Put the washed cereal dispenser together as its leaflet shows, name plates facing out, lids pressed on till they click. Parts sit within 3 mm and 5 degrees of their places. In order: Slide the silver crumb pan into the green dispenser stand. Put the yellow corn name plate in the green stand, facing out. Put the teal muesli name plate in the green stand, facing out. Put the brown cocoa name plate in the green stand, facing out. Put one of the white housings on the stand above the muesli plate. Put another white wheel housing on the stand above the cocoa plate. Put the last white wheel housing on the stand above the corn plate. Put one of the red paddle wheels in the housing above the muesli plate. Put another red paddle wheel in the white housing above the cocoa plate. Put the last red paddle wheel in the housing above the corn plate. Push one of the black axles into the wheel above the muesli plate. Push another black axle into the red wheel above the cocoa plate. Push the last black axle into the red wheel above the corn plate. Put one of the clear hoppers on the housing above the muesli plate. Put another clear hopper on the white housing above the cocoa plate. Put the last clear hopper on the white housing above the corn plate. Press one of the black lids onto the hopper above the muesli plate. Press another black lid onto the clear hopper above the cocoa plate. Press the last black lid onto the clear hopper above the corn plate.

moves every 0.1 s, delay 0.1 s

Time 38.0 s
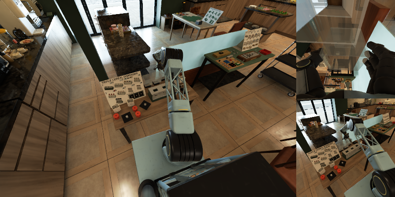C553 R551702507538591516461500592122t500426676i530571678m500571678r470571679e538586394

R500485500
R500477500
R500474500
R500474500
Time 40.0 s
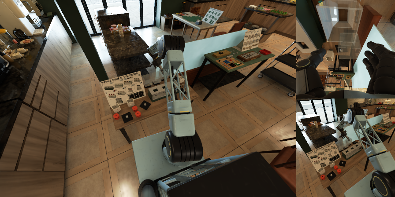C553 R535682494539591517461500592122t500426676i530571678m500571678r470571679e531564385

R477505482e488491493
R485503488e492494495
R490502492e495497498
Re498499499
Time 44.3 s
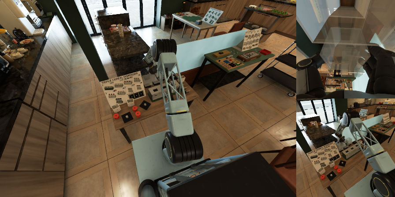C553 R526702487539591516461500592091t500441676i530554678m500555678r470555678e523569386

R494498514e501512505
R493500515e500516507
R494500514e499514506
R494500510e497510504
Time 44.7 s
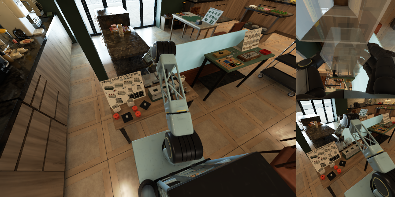C553 R524701492539591516461500592090t500441676i530554678m500554678r470555678e523574388

R497501505e498506503
Re499502501
hold
hold
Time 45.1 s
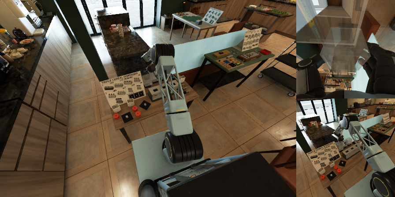C553 R522702495539591516461500592090t500441676i530554678m500554678r470555678e522577389

hold
Rt500520499i500488500m500488500r500489500
Rt500507500i500496500m500496500r500496500
Rt500499500i500501500m500501500r500501500
hold
Ri500501500m500501500r500501500
Rt500499500i500501500m500501500r500501500
Rt500498500i500503500m500503500r500503500
Rt500494500i500508500m500507500r500507500
Rt500490500i500510500m500510500r500510500
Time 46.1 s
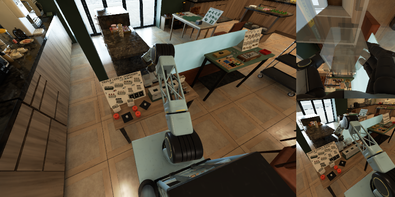C553 R522702495539591516461500592096t500438676i530557678m500557678r470557678e522576389

Rt500488500i500511500m500511500r500511500
Rt500491500i500509500m500509500r500509500
Rt500495500
Rt500499500
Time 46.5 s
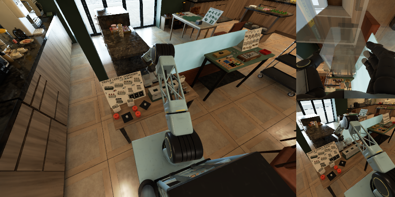C553 R522701495539591516461500592118t500427676i530569678m500569678r470569678e522576389

hold
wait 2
R500499500
R500493500
R500485500
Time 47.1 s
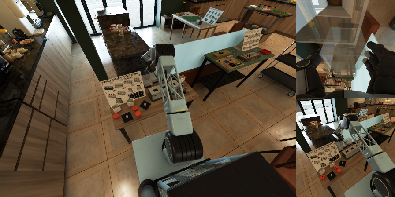C553 R522701495539591516461500592121t500427676i530571678m500571678r470571678e522576389

R500477500
R501474499
R500475500
R500479500
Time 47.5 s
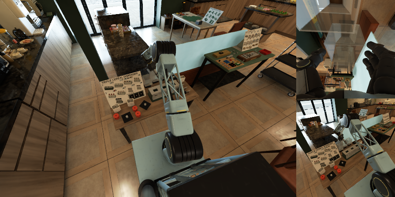C553 R522693495539591517461500592121t500427676i530571678m500571678r470571678e523571387

R500488500
R500495500500500499500
hold
hold
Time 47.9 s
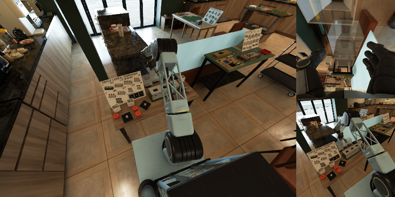C553 R522687495539591517461500592121t500427676i530571678m500571678r470571678e523568386

R496493497498500504500
R492485493496500508500
R487482488495500512500
R483486484494500515500
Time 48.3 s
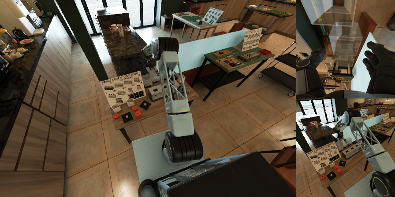C553 R520685493534593514461500592121t500427676i530571678m500571678r470571678e525566385

R481493483493500517500
R481500483492501517500
R481503484492501518500e532503503
R480504483492501518500e534505503
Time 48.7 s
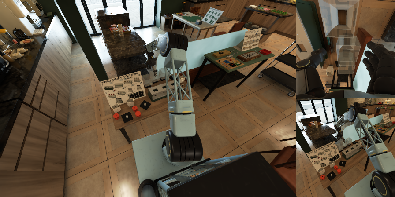C553 R512681486513599506461500592121t500427676i530571678m500571678r470571678e535562384

R482503483492500518500
R482504484493500517500
R484504487494500515500
R488502489495501512500
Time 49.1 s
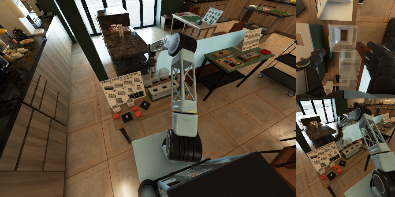C553 R504683479489599496461500592121t500427676i530571678m500571678r470571678e547564385

R492501492496500508500
R494501495497500505500
hold
hold
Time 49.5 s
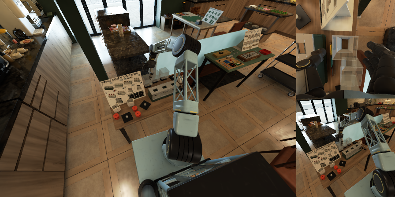C553 R499684476478597490461500592121t500427676i530571678m500571678r470571678e553566385

R501500499500500501500
hold
R500500500
hold
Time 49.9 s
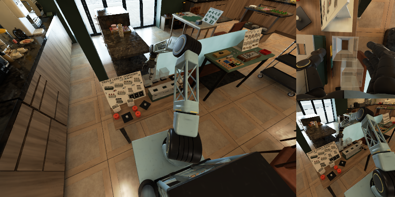C553 R499684475476597490461500592121t500427676i530571678m500571678r470571678e554566385

hold
hold
R500509499
R500518499500499500500
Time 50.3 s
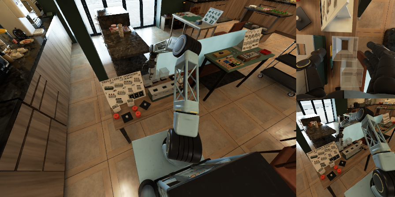C553 R499684476476597490461500592121t500427676i530571678m500571678r470571678e553566385

R500524499
R500523499
R500523499
R500521500
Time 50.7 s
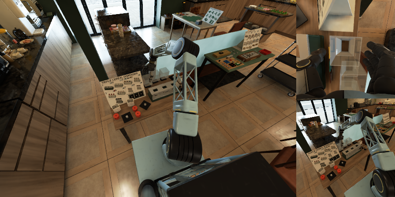C553 R499694475476597489461500592121t500427676i530571678m500571678r470571678e553571388

R500516500
R500510499
R500505500
hold
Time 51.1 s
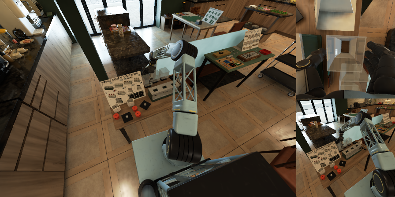C553 R499700475476597489461500592121t500427676i530571678m500571678r470571678e553575389

hold
Rt500503500i500499500m500499500r500499500
Rt500507500i500495500m500496500r500496500
Rt500506500
Rt500503500i500495500m500496500r500495500
Rt500501500i500495500m500496500r500495500
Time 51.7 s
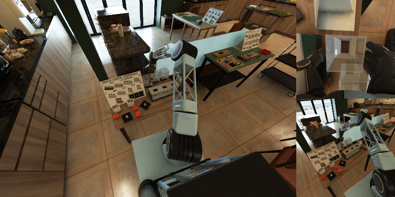C553 R499700475476597490461500592114t500431676i530568678m500568678r470569678e553575389

Rt500501500i500495500m500496500r500495500
Rt500502500i500495500m500496500r500495500
Rt500503500i500495500m500496500r500495500
Rt500504500i500495500m500496500r500495500
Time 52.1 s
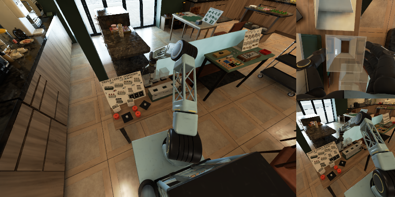C553 R499700475476597490461500592108t500432676i530562678m500564678r470563678e553575389

Rt500504500i500495500m500496500r500495500
Rt500504500i500495500m500496500r500495500
Rt500504500i500495500m500496500r500495500
Rt500504500i500495500m500495500r500495500
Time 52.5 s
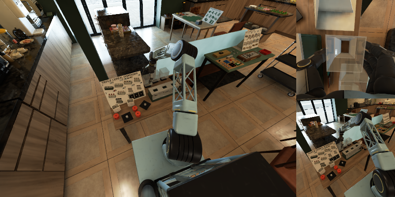C553 R499700475476597490461500592100t500436676i530557678m500559678r470557678e553575389

Rt500504500i500499500m500495500r500495500
Rt500499500m500495500r500501500
Ri500501500m500495500r500501500
Rt500506500i500497500m500498500r500497500
Rt500517500i500492500m500494500r500492500
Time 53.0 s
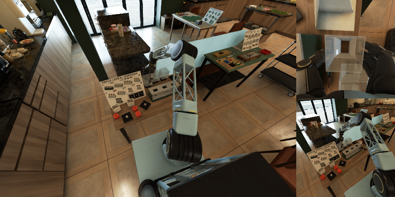C553 R499700475476597490461500592094t500437676i530555678m500554678r470555678e553575389

Rt500527498i500487499m500489499r500487499
R500499500t500528498i500486499m500487499r500486499
R498498504t500528498i500484499m500485499r500484499
R497497509
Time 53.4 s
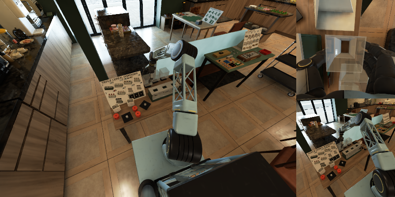C553 R499700475476597490461500592090t500441676i530554678m500554678r470554678e553575389

R495498513
R493500515
R494501514
R496501510
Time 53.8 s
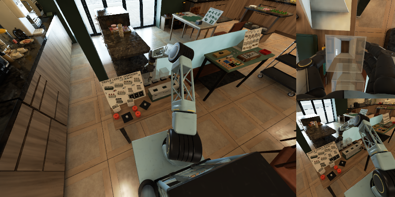C553 R496700481476597489461500592090t500441676i530554678m500554678r470554678e550579391

R499501505
hold
hold
hold
Rt500514500i500492500m500492500r500492500
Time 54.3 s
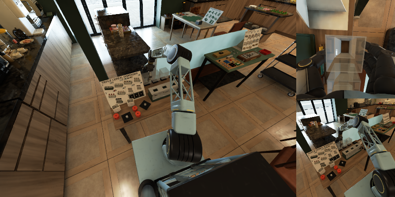C553 R496700483476597490461500592091t500441676i530554678m500554678r470554678e548582393

Rt500499500i500499500m500499500r500499500
Ri500501500m500501500r500501500
hold
Rt500501500i500501500m500501500r500501500
Rt500499500i500501500m500501500r500501500
Rt500496500i500506500m500506500r500506500
Rt500491500i500511500m500510500r500510500
Rt500489500i500512500m500512500r500512500
Rt500490500i500511500m500511500r500511500
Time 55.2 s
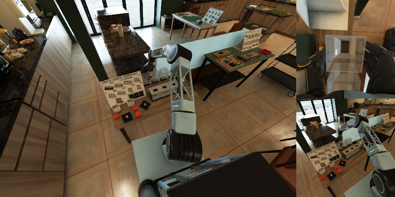C553 R496700483476597490461500592103t500435676i530561678m500561678r470561678e548582393

Rt500494500i500506500
hold
Rt500499500
hold
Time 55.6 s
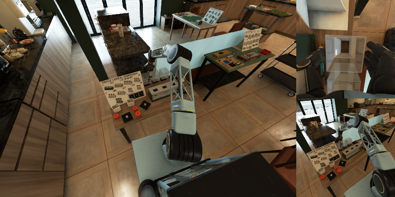C553 R496700483476597490461500592122t500427676i530571678m500571679r470571678e548582393

R500494500
R500483500
R500473500
R500469499
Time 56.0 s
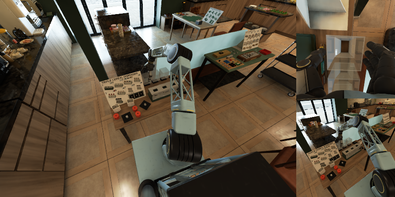C553 R496697483476597490461500592122t500426676i530571678m500571679r470571678e549580392

R500476500
R500488500
hold
R499500500
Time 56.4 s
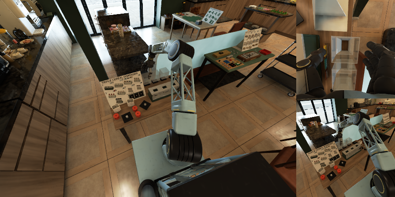C553 R496687483476597490461500592122t500426676i530571678m500571678r470572678e549575390

hold
hold
R506491495501500499500
R513483490e512479490
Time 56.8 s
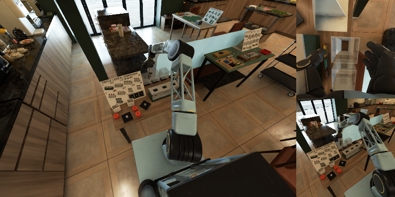C553 R496687483476597490461500592122t500426676i530571678m500571678r470572678e548575390

R523479482501500497500e517470484
R531484476501500496500
R537492470502500495500
R541498467502500494500
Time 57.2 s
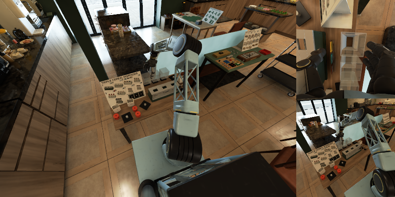C553 R504681476480598492461500592122t500426676i530571678m500571678r470572678e554563383

R542505467502500494500
R540509468502500494500
R540513467502500494500
R538516468502500494500
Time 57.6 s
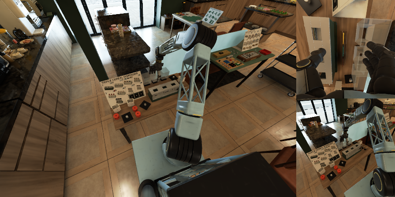C553 R522683462488599496461499592122t500426676i530571678m500571678r470572678e561550374

R537519470501500494500
R534519472501500495500e508490489
R530516476501500495500e507492491
R524513480501500496500
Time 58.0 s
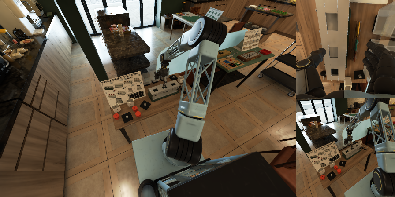C553 R538690450496600499461499592122t500426676i530571678m500572678r470572678e564543368

R516508487
R510505492500500498500
R505502496
hold
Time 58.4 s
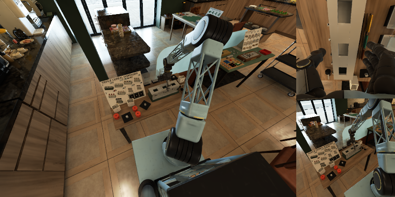C553 R546694443500600500461500592122t500426676i530571678m500572678r470572678e566541366

hold
hold
hold
hold
hold
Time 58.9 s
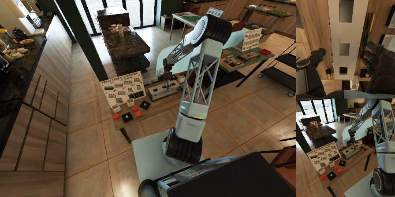C553 R546694443500600500461500592122t500426676i530571678m500572678r470572678e565541366

R502506501501500500500
R504513501501500501500
R503517501
R502515500
R500512500
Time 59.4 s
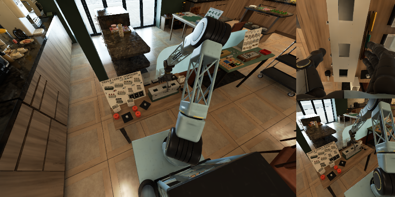C553 R547699443499600500461499592122t500426676i530571678m500572678r470572678e566544368

R500508500
R500504500
hold
hold
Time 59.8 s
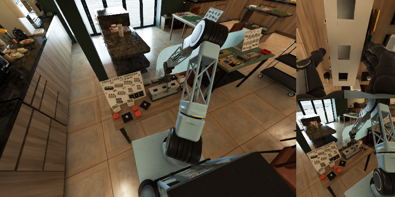C553 R547702444499600501461499592122t500426676i530571678m500572678r470572678e566546369

Rt500503500i500499500m500499500r500499500
Rt500506500i500496500m500496500r500496500
hold
Ri500496500m500496500r500496500
Ri500496500m500496500r500496500
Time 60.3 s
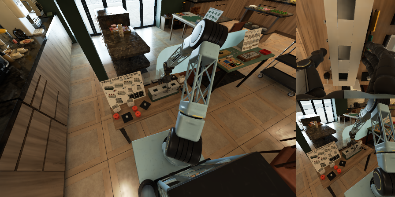C553 R547702444499600501461499592115t500430676i530568678m500569678r470569678e566546369

Ri500496500m500496500r500496500
Rt500502500i500496500m500496500r500496500
Rt500503500i500495500m500496500r500495500
Rt500504500i500495500m500496500r500495500
Rt500504500i500495500m500496500r500495500
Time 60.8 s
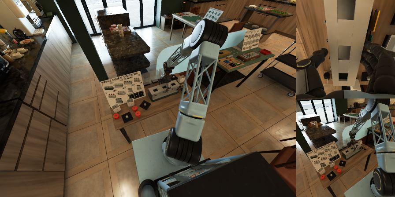C553 R547702444499600501461499592107t500433676i530562678m500563678r470562678e566546369

Rt500504500i500495500m500496500r500495500
Rt500504500i500495500m500496500r500495500
Rt500504500i500501500m500495500r500501500
Rt500504500i500501500r500501500
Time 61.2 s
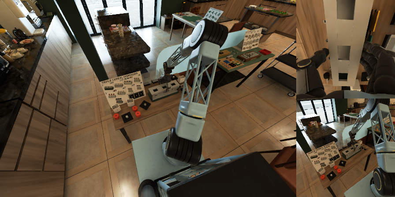C553 R547702444499600501461499592099t500437676i530558678m500559678r470558678e566546369

Rt500504500m500501500
Ri500497500m500498500r500497500
Rt500513500i500492500m500492500r500492500
Rt500522499i500487500m500486500r500487500
Rt500525498i500486499m500484499r500486499
Rt500526497i500485499m500484499r500485499
Rm500484499
Rt500526498
hold
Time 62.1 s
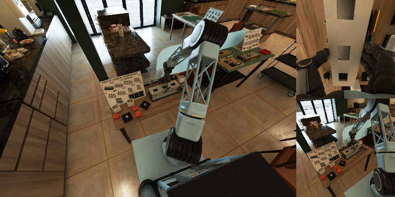C553 R547703444499600500461499592093t500441676i530557678m500557678r470557678e566546370

hold
R500500495
R501500490
R501500485
R501500483t500523498i500482500m500481500r500482500
R501500481i500482500m500482500r500482500
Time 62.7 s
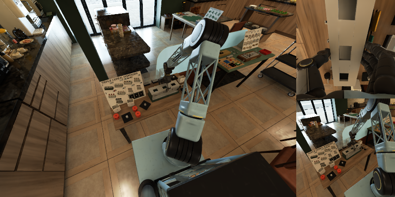C553 R547703442500600501461499592093t500445676i530561678m500561678r470561678e566545368

R501500480
R501500481
R501500483
hold
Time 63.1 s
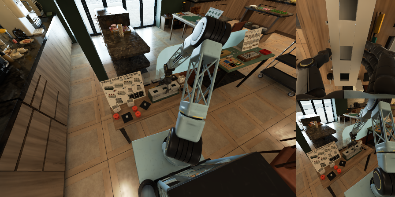C553 R547703437499600502461498592093t500447676i530563678m500563678r470563678e566542366

R501500490
R501500492
hold
hold
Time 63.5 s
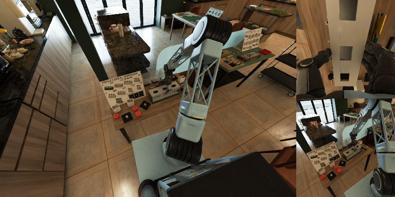C553 R547702436499600501461498592093t500446676i530562678m500563678r470563678e566542366

hold
Rt500515498i500485500m500485500r500485500
Rt500505499i500495500m500495500r500495500
Rt500499500i500501500m500501500r500501500
hold
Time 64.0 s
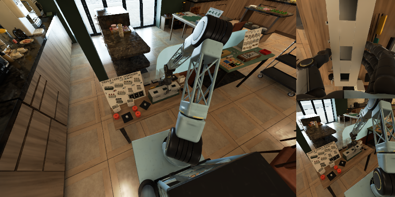C553 R547703435499600501461499592095t500446676i530564678m500564678r470564678e566542366

Rt500499500
Rt500498500i500499500m500499500r500499500
Rt500496500i500501500m500501500r500501500
Rt500491500i500505500m500505500r500505500
Rt500485500i500509501m500509501r500508501
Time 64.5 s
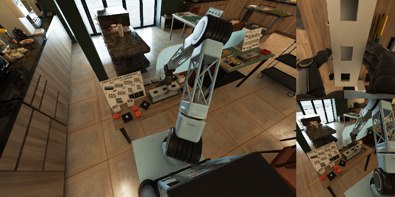C553 R548702434499600501461499592100t500444676i530567677m500567678r470567677e566541366

Rt500485500i500510501m500510501r500510501
Ri500504500m500505500r500504500
Ri500499500m500499500r500499500
R500498500i500496500m500496500r500496500
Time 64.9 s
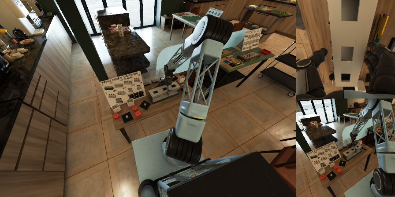C553 R548703434499600501461499592124t500430676i530577678m500577678r470577678e566541366

R500490500i500497500m500496500r500497500
R500482500i500497500m500497500r500497500
R500481500i500497500m500497500r500497500
R500486500
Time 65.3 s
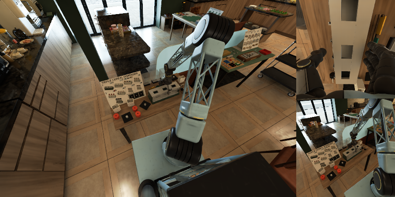C553 R548699434499600501461499592122t500428676i530573678m500573678r470573678e566539364

R500493500
Rr500499500
hold
hold
hold
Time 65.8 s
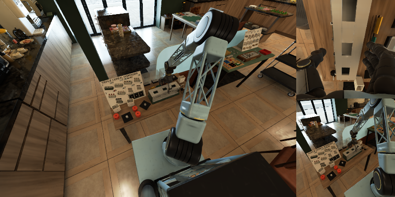C553 R548695434499600501461499592121t500427676i530571678m500571678r470571678e566537362

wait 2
R498496501500504500500t500503500i500497500m500497500r500496500
R496492502500509500500t500506500i500493500m500493500r500493500
R495490504499514500500t500509500i500490500m500491500r500490500
R494490505499517500500t500510500i500489500m500489500r500489500
